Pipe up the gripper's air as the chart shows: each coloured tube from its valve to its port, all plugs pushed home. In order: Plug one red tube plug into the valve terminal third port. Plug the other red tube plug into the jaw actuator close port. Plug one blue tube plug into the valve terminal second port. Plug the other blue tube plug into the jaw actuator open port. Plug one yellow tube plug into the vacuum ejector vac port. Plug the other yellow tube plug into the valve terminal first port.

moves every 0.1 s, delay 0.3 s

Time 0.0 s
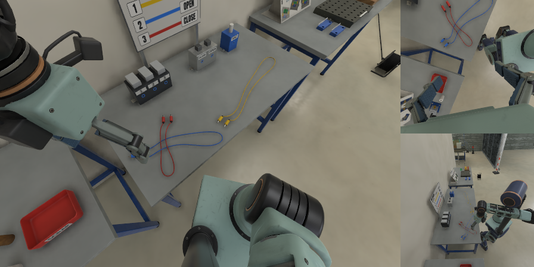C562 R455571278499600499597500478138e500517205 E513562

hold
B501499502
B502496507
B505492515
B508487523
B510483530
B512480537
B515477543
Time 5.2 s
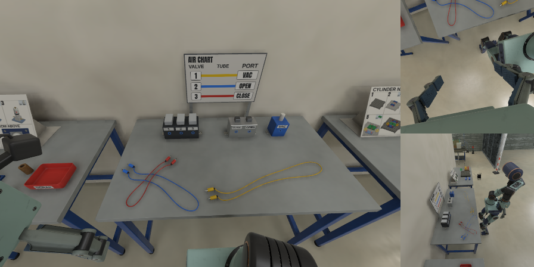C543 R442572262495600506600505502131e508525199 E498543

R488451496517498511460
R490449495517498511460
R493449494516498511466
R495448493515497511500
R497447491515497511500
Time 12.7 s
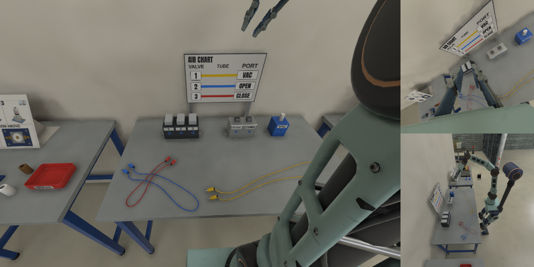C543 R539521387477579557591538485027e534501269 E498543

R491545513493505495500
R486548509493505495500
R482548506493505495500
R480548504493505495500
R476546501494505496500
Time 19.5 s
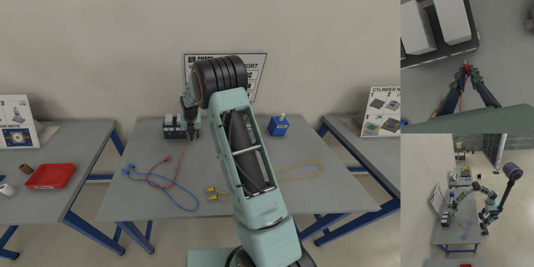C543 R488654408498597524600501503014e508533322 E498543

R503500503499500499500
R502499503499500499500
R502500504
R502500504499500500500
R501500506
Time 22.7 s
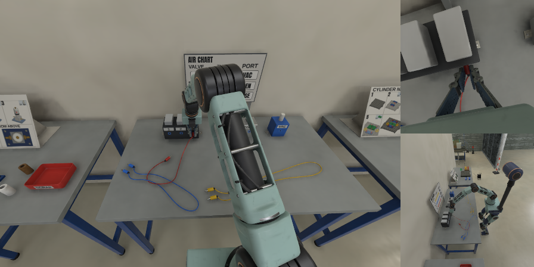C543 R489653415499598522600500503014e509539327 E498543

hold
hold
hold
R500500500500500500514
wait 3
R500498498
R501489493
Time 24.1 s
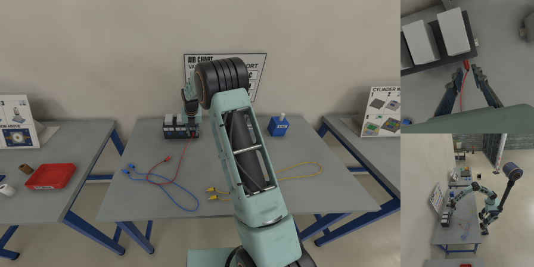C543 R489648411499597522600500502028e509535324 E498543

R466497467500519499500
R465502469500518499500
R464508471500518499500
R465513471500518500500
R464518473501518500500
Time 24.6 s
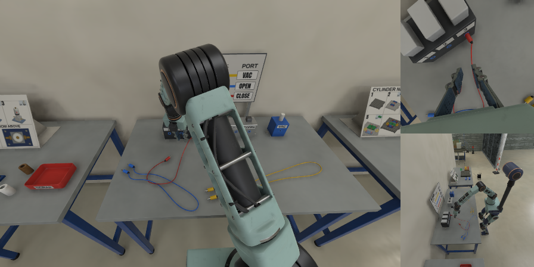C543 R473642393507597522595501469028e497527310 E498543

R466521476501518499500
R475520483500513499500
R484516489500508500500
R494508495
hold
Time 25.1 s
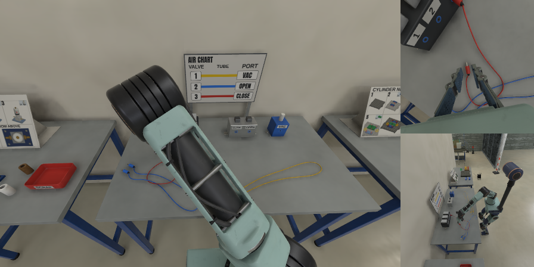C543 R455651379515597520580500440028e480532301 E498543

hold
hold
R502510501
R504519502
R505523503
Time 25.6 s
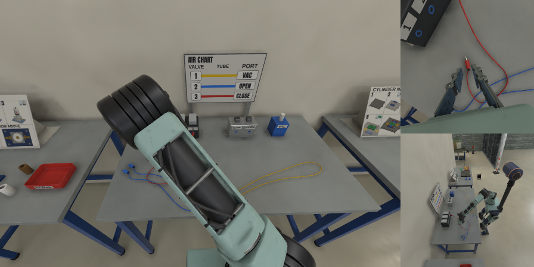C543 R452654377516597519577500436028e475536300 E498543

R504519504
R503512502
R502505501
hold
hold
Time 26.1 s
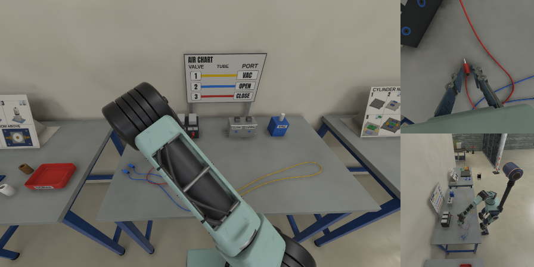C543 R454663378516597519577500436028e474540304 E498543

R500500500500500501472
hold
hold
hold
hold
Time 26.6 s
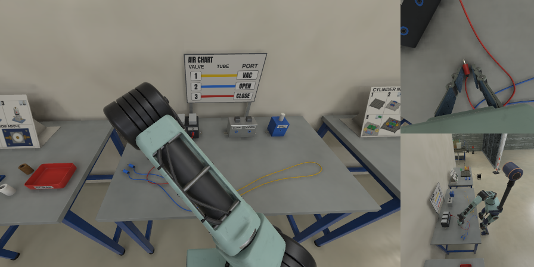C543 R455664378515597519577501436021e474541304 E498543

hold
R500492500
R502483500
R514475503500496500500
R529473506500493499500
R541475508500491499500
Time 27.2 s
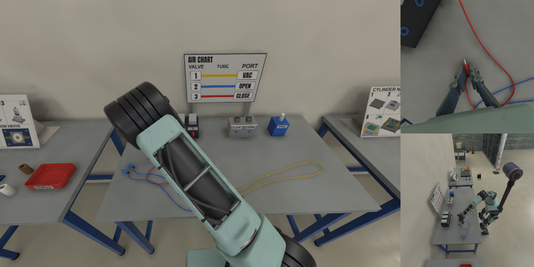C543 R455663378515597519577501436014e475540304 E498543

R547479509500489500500
R552485509499489500500
R553489508499490499500
R554491508500489499500
R552492508500489500500
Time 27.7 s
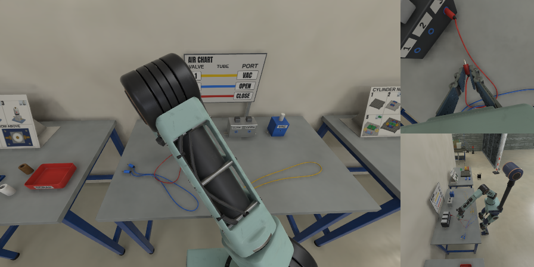C543 R471650381512597522585501448014e488527303 E498543

R553494510500489500500
R553497511500490499500
R553499511500490499500
R554500513500489500500
R554501514500489500500
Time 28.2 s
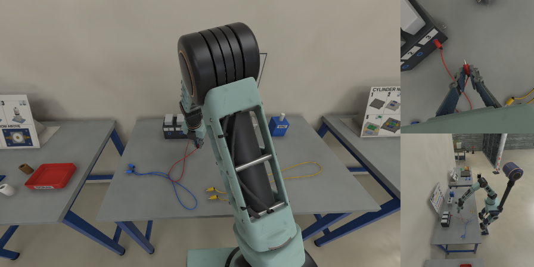C543 R500645386508597524594501466014e507519305 E498543

R553501516500489500500
R552504519500489500500
R549507522500489500500
R547511526501490500500
R541514527501492500500
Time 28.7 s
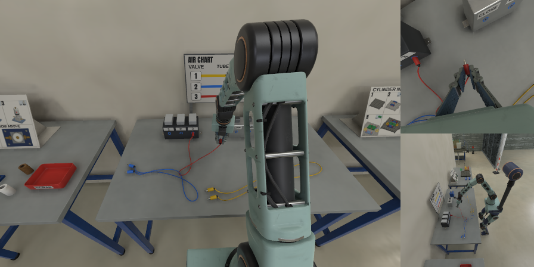C543 R530645393503597525599500486014e527519311 E498543

R527514526
R514512523
R504507513501500499500
R500502504
hold
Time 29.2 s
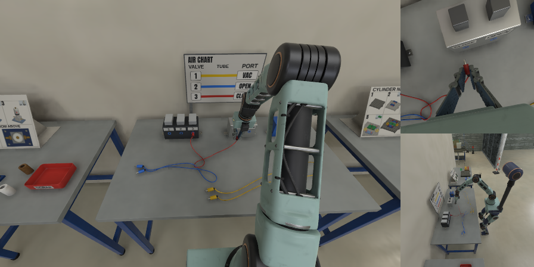C543 R552651407499597524600501502014e545529321 E498543

hold
hold
R501500502499500500500
R502499503
R502500504499499501500
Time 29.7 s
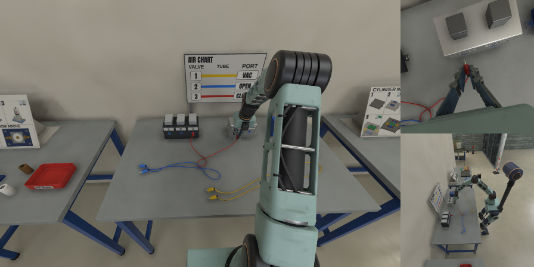C543 R553653410500597525600500502014e545531323 E498543

R501500504499499501500
R501501504
R500500505
R500500505
R500500505
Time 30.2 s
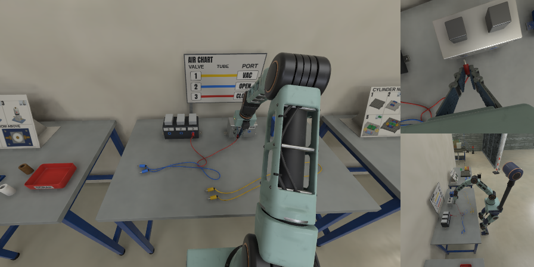C543 R554653412499597524600501503014e546533325 E498543

R500500505
R500500506
R499500507500500500500
R499499507
R499499508
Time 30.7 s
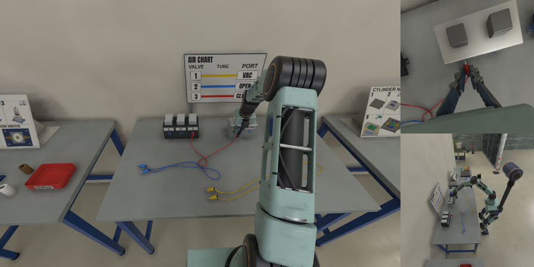C543 R554653414499597523600501503014e546535326 E498543

R499499508
R499499510
R499499511
R498499513
R498499513
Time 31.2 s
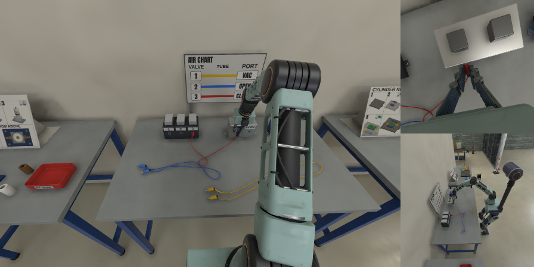C543 R554653417499598522600501502014e546537328 E498543

R500501501500500500500
R499500501502500500500
hold
hold
hold
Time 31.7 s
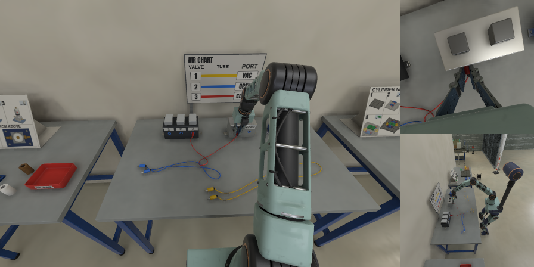C543 R554653418499598521600501503014e546538329 E498543

hold
R499499500501500500500
R499499498
hold
hold
R500499499500500500500
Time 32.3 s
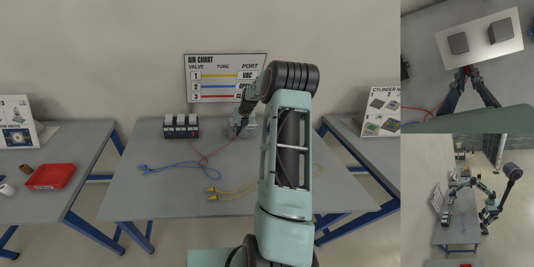C543 R554653417499597522600501502014e546537328 E498543

hold
hold
hold
R500500500
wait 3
R500500500500500500514
hold
hold
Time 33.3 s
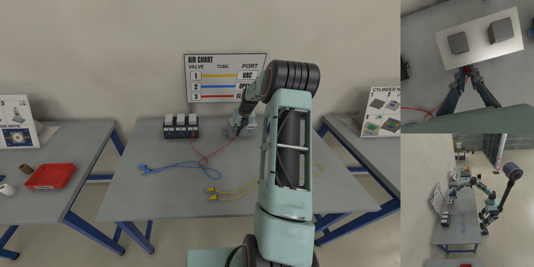C543 R554654417499597523600500502014e546537328 E498543

hold
hold
R500494496
R499484491
R490479485500495500500
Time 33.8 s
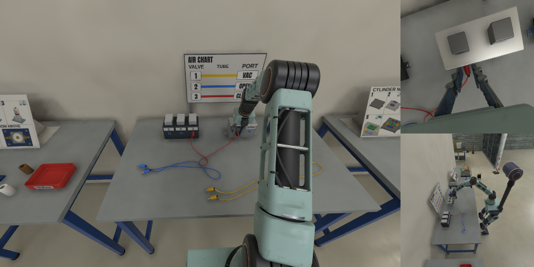C543 R554653417499597523600500502028e546537328 E498543

R476482479500489500500
R463487475500485500500
R454490474500482500500
R450493475500481500500
R449495478499481501500
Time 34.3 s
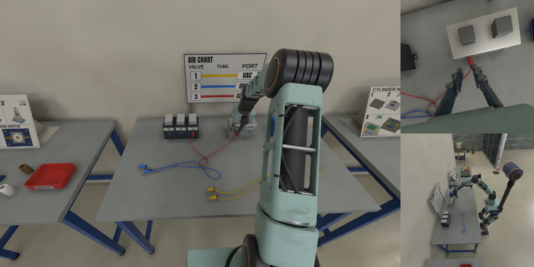C543 R549646411497597523600500510028e545529322 E498543

R449496480499481501500
R449498481500481500500
R448500480500481500500
R448501481500482501500
R449502482499482501500
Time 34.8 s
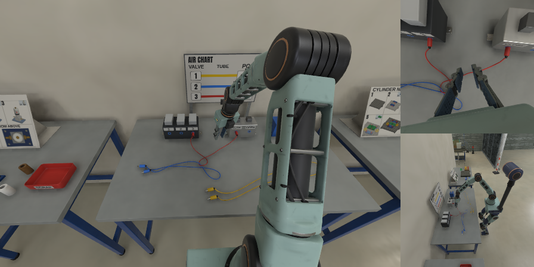C543 R523642398489597521590500543028e540521314 E498543

R447501483499481500500
R447501484500481500500
R449502484500482501500
R449504485500482501500
R448505486500481501500
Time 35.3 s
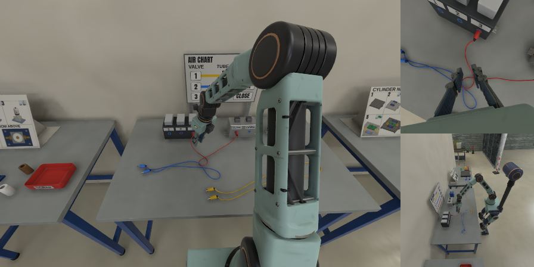C543 R494643388483597516569500572028e533520313 E498543

R447507486500481501500
R448507485500482501500
R449507483500481501500
R450508483500481500500
R449510484500481501500
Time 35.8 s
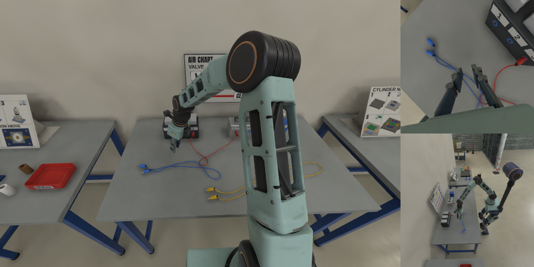C543 R466645380478597509540500592028e524524317 E498543

R450512485500482501500
R457513486501486501500
R468513489501493500500
R482509494500497501500
R493504498500499501500
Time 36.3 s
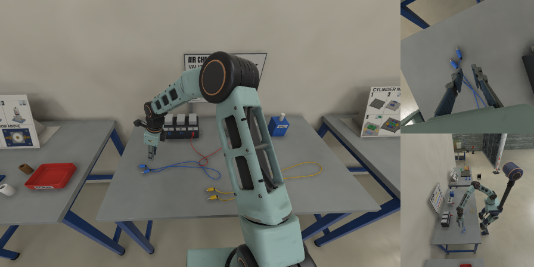C543 R438650371475597500505501600028e512534324 E498543

hold
R500499500
hold
R500506501
R500514502
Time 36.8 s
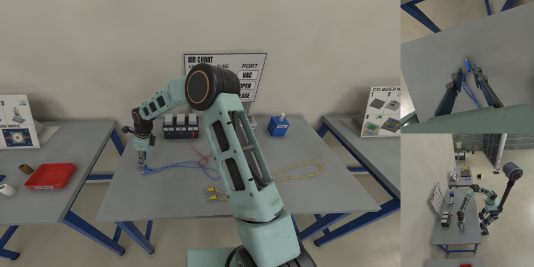C543 R429654368475597499498500600028e506538325 E498543

R499520502
R496521501
R496516500
R498509500
hold
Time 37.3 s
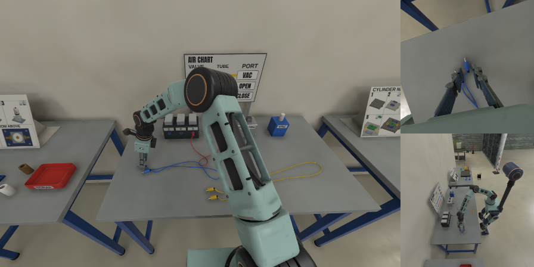C543 R428659369475597499498501600028e505541327 E498543

hold
R500500500500501500472
hold
R500500500500500500500
hold
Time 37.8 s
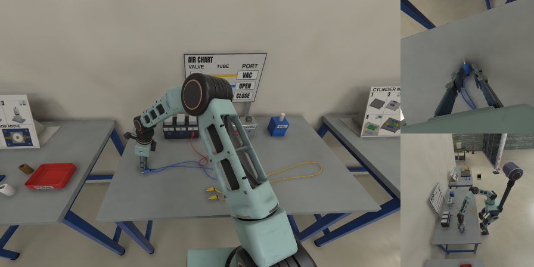C543 R427664369475597499498501600028e503544328 E498543

hold
hold
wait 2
R500492500
R501484501500501500500
R504480503500507500500
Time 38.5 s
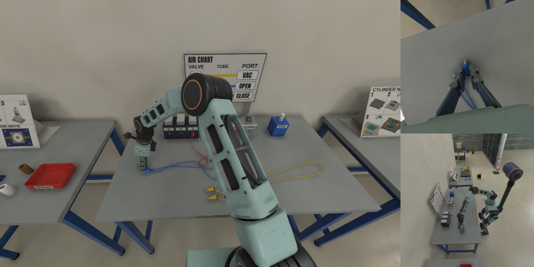C543 R427664369475597499499501600014e503544328 E498543

R507481505500513500500
R510482507500516500500
R514482507500518500500
R518484509500519500500
R520487510499519499500
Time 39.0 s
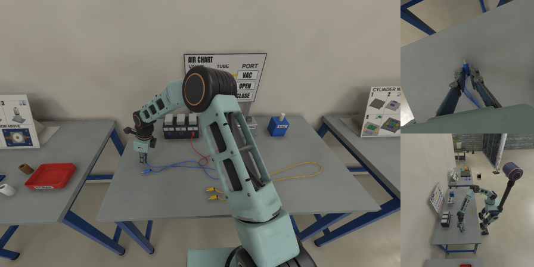C543 R429656370475597502509500600014e505539325 E498543

R520490511499518499500
R520492512500518499500
R521493513501519500500
R522495513500519500500
R522495514500518500500
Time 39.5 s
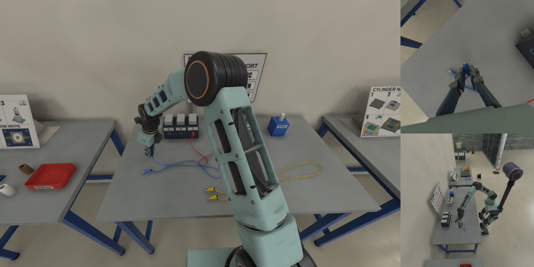C543 R438648375477597510542501591014e507530318 E498543

R522497514500518499500
R521498514500519499500
R521500515500519500500
R521502516500518500500
R521503517501519500500
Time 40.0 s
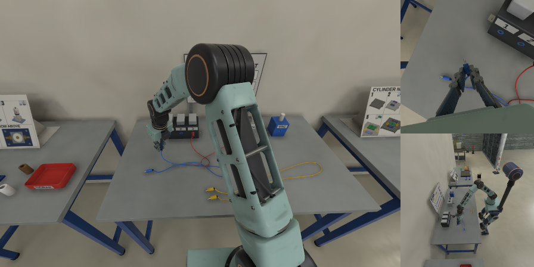C543 R450646382482597517571501570014e507526314 E498543

R520504517501519499500
R519505517500518499500
R517506518500519500500
R515506519500519500500
R513508520501518500500
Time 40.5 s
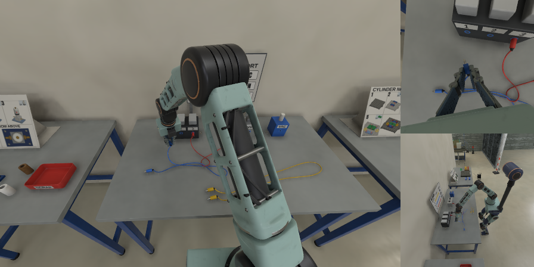C543 R462647391490597523591500541014e504527314 E498543

R510509521501517500500
R507511522500511500500
R504511520500505499500
R503508513
R501502504
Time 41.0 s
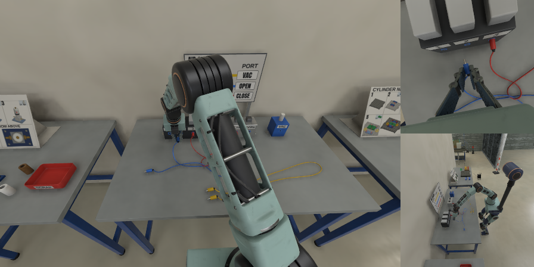C543 R469651402498597525600501507014e499533318 E498543

hold
hold
hold
R501499501499500501500
R502498503
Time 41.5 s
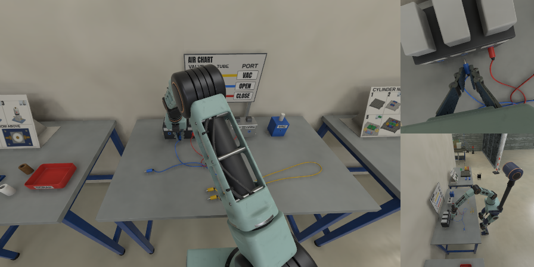C543 R471654408500597525600500502014e498538322 E498543

R503498504498500501500
R502499504
R501500505
R501500505
R501500505
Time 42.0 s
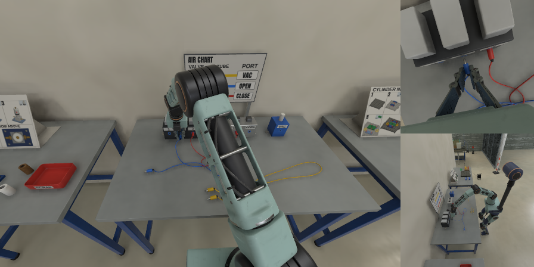C543 R472653409498597523600501502014e500538323 E498543

R500499506
R500499506
R500499506
R500499507
R500499509
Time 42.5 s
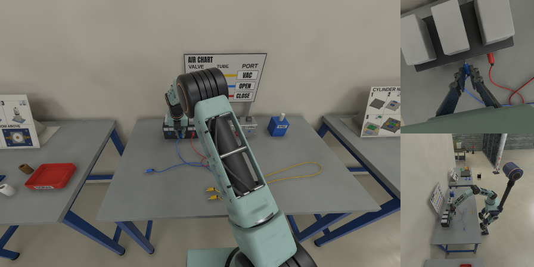C543 R472653411498597523600501502014e500540324 E498543

R500499509
R500499510
R500499512
R500499513
R500499514
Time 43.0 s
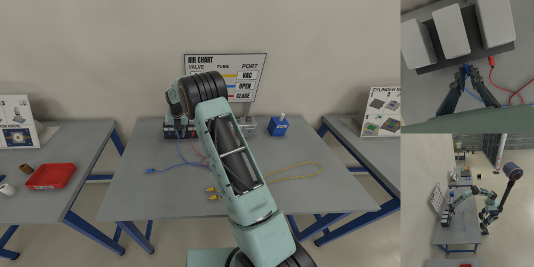C543 R472653414499598521600501502014e500543327 E498543

R500498514
R500501501500500500500
hold
hold
hold
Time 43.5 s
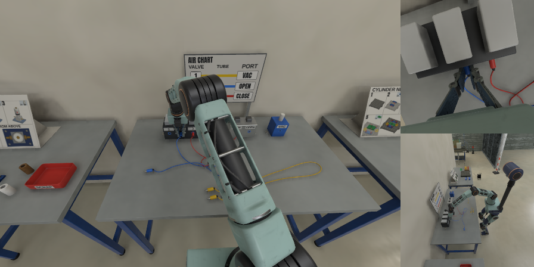C543 R472653415499598520600501503014e500545328 E498543

hold
hold
R500501499
R500501498
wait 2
R501501498499500500515
R500501498499500500514
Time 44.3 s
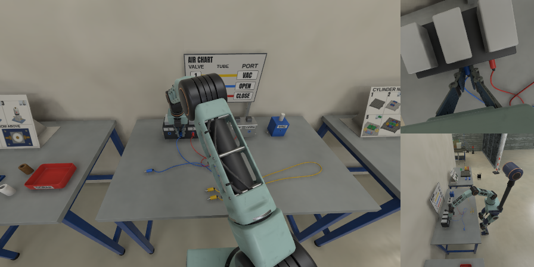C543 R472653415499598521600501503014e501544327 E498543

hold
hold
hold
hold
R500495498
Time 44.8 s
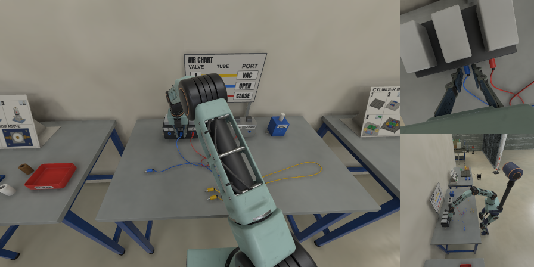C543 R472654414499598520600501503028e501544327 E498543

R500486493
R499482489500497500500
R497486487500490500500
R495491485500485500500
R495492483500483500500
R493491482500482500500
